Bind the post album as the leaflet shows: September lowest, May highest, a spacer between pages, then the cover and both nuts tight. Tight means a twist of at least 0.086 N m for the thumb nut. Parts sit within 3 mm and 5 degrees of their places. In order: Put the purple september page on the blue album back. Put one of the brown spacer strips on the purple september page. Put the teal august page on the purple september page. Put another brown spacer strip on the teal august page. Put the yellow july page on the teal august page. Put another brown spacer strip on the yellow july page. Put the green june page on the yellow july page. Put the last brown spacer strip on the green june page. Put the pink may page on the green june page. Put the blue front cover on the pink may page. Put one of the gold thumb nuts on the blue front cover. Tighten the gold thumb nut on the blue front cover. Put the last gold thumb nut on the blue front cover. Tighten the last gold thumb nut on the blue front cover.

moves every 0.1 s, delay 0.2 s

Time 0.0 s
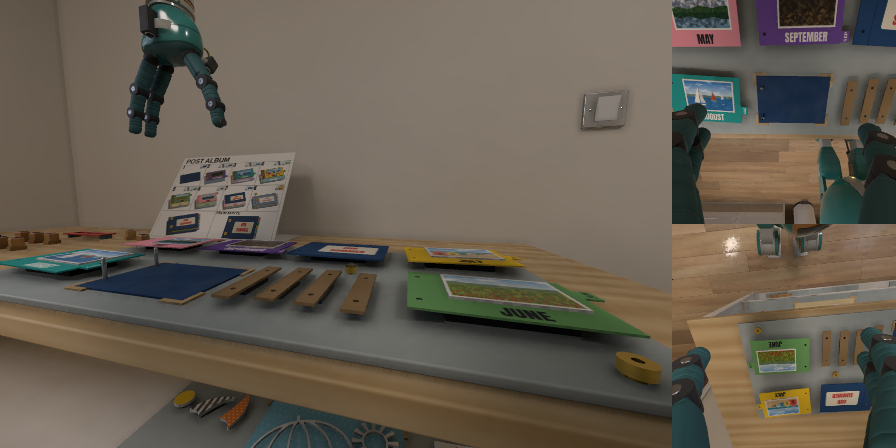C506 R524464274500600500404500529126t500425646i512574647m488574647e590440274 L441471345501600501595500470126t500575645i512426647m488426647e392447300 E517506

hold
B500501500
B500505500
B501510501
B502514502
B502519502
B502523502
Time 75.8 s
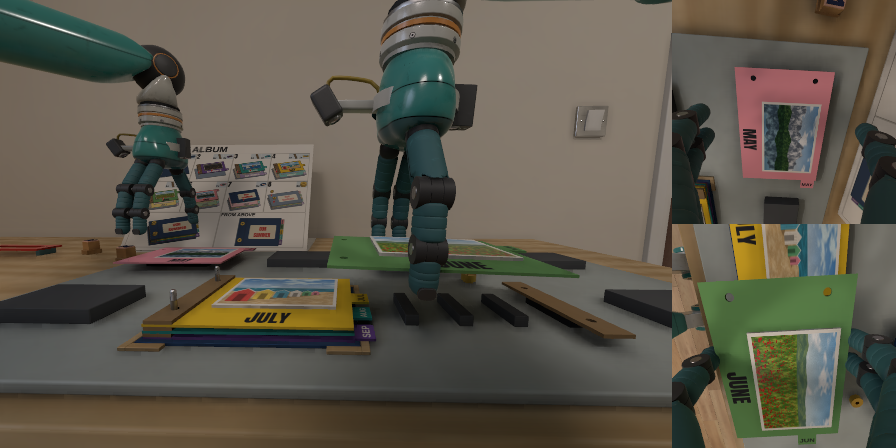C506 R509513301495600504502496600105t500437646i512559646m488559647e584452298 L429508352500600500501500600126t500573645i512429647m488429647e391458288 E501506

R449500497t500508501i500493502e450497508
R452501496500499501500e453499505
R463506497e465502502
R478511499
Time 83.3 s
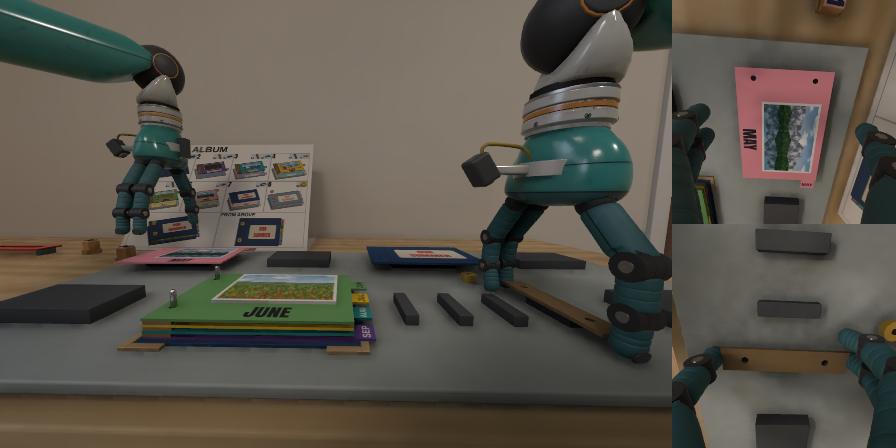C506 R549525303500600501492499600102t500439646i512554647m488561646e619457276 L429508352500600500501500600126t500573645i512429647m488429647e391458288 E501506

R498477500
R486471500
R472472500500499500500
R458482501
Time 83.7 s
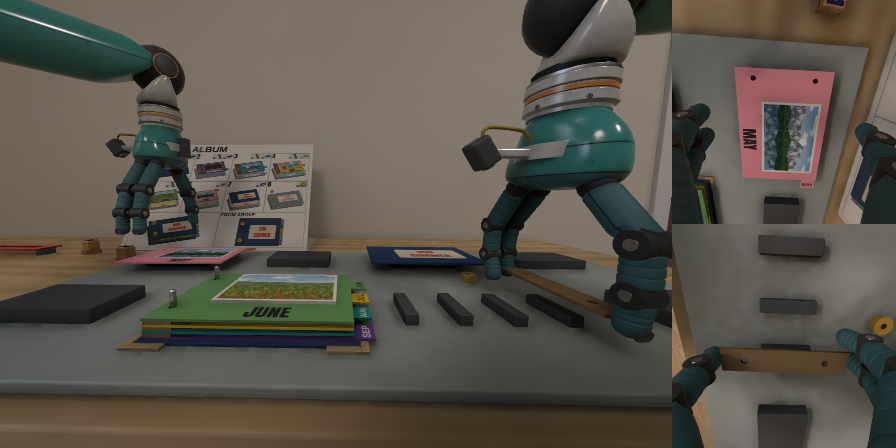C506 R547517303500600502492498600101t500439645i512553647m488561646e617454277 L429508352500600500501500600126t500573645i512429647m488429647e391458289 E501506

R450494502e457495534
R446500502e452495533
R446500501
R446500501
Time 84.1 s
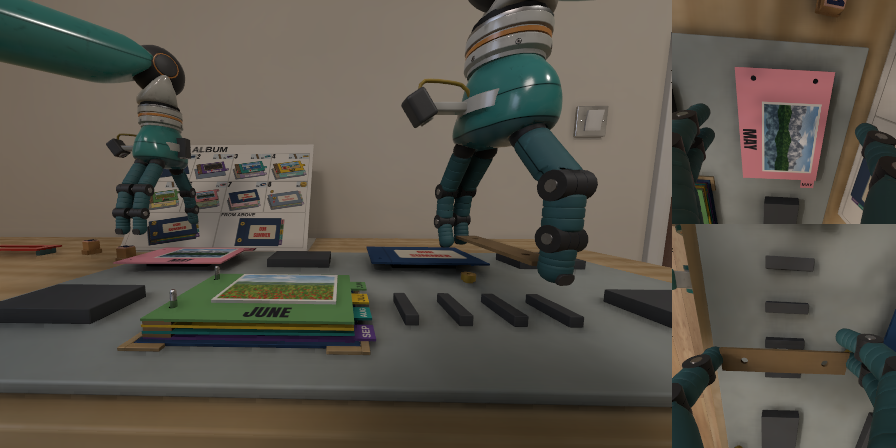C506 R530512304500600501491499600101t500439645i512553647m488561646e600452290 L429508352500600500501500600126t500573645i512429647m488429647e391457288 E501506

R446501501
R446500501
R446500501
R446500502e447498509
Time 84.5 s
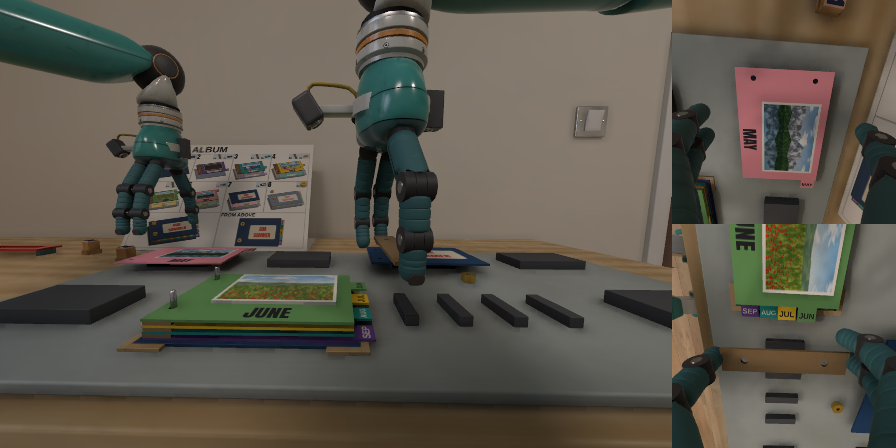C506 R503512305500600501491499600101t500439645i512553647m488561646e578452300 L429509352500600500501500600126t500573645i512429647m488429647e391458288 E501506

R446500501e446497504
R446500501
R449501501
R461505501
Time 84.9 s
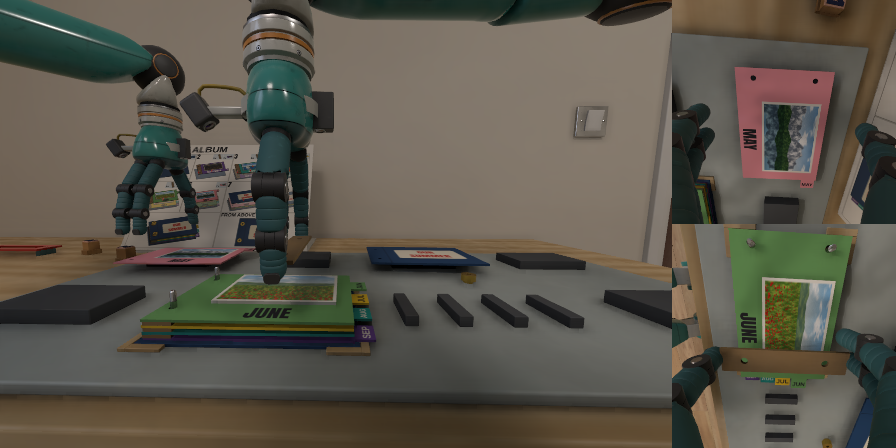C506 R483512305500600501491499600101t500439645i512553647m488561646e554452302 L429509352500600500501500600126t500573645i512429647m488429647e391458288 E501506

R475508501
R489507501
R497503500
hold
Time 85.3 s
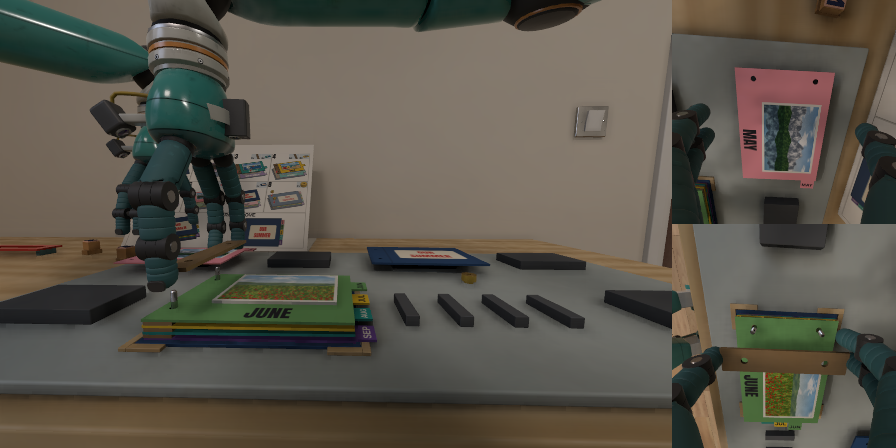C506 R468515306500600501491499600101t500439645i512553647m488561646e542454301 L429509352500600500501500600126t500573645i512429647m488429647e391458288 E501506

hold
hold
R499501501
R497503501
R497504501
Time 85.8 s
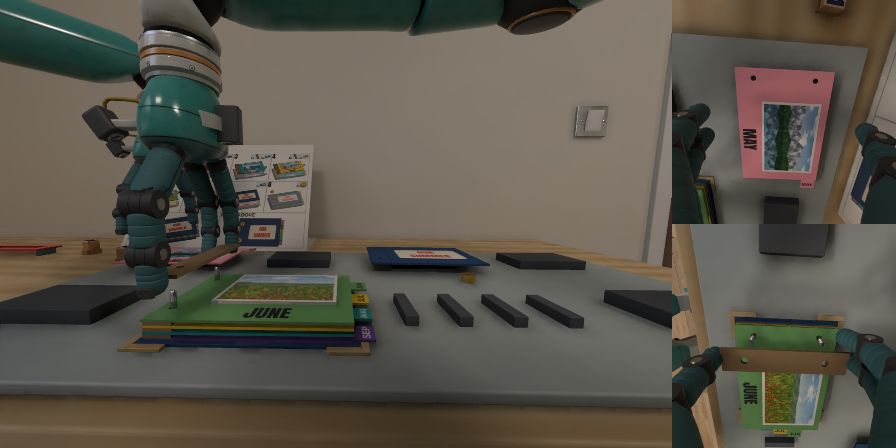C506 R467515306500600502491498600101t500439645i512553647m488561646e542454301 L429509352500600500501500600126t500573645i512429647m488429647e391458288 E501506

R497504501
R497503501
R497503501
R498504501
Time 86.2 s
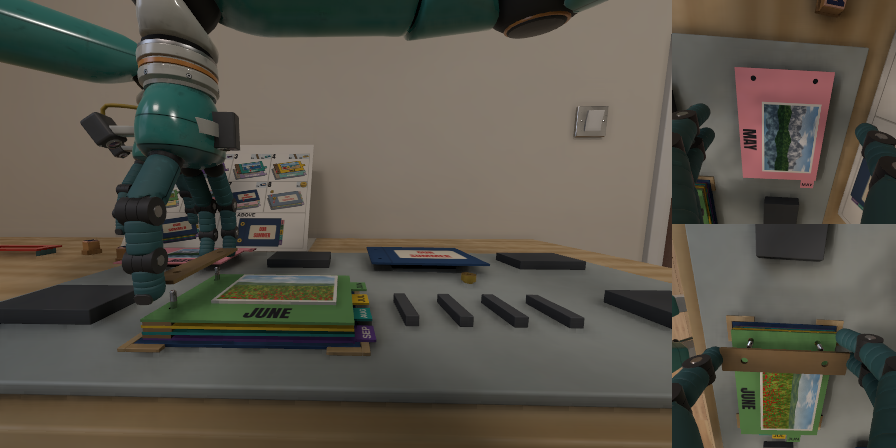C506 R466517306500600502491498600101t500439645i512553647m488561646e541455301 L429509352500600500501500600126t500573645i512429647m488429647e391458288 E501506

R499505500
R500504500
R500504500
R500505500
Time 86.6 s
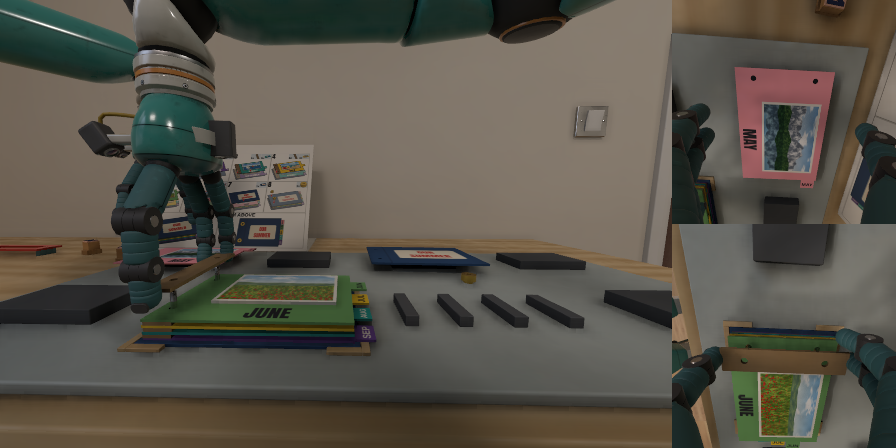C506 R466519306500600501491499600101t500439645i512553647m488561646e540456301 L429509352500600500501500600126t500573645i512429647m488429647e391458288 E501506

R500506500
R500505500
R500504500
hold
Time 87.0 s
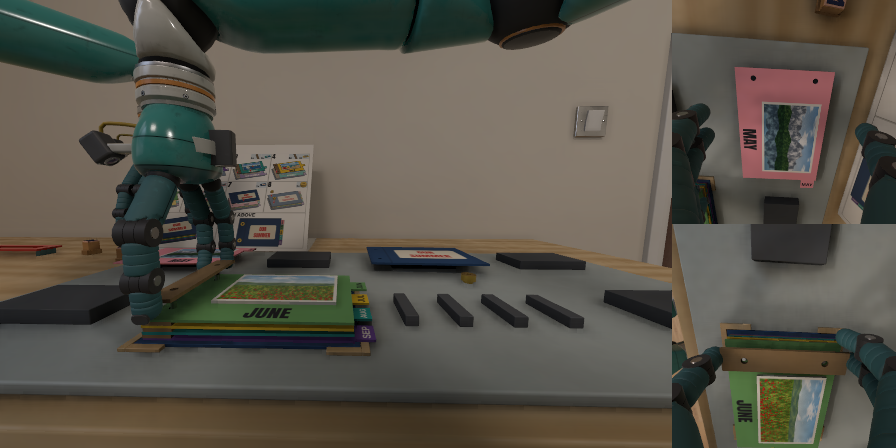C506 R466521306500600502491498600101t500439645i512553647m488561646e540458301 L429509352500600500501500600126t500573645i512429647m488429647e391458288 E501506

hold
hold
R500503500499500499500t500509501i500497500m500488501
R499506500498500499500t500507501i500498500m500491501
R499506500t500502500i500499500m500497500
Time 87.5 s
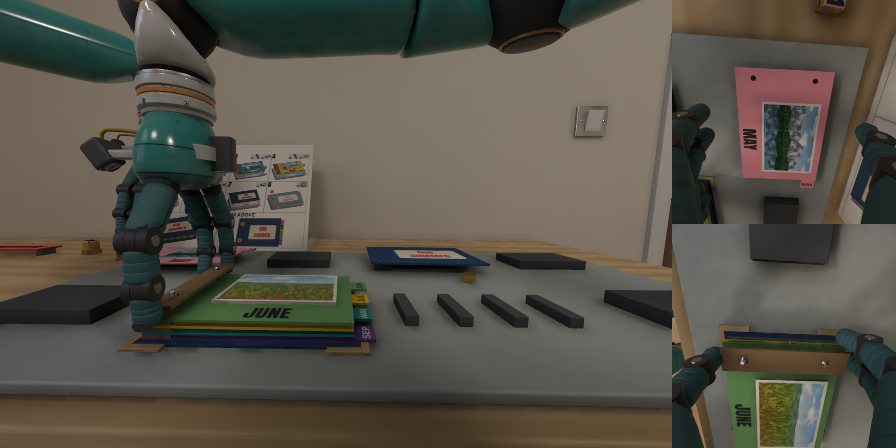C506 R466521306500600501491499600101t500439645i512552647m488561646e540458302 L429509352500600500501500600126t500573645i512429647m488429647e391458288 E501506

R500503500t500499500i500502500m500501500
R500500500t500497500i500504500m500502500
R500495500t500496500i500506500m500503500
R501484501t500496500i500506500m500504500e502487498
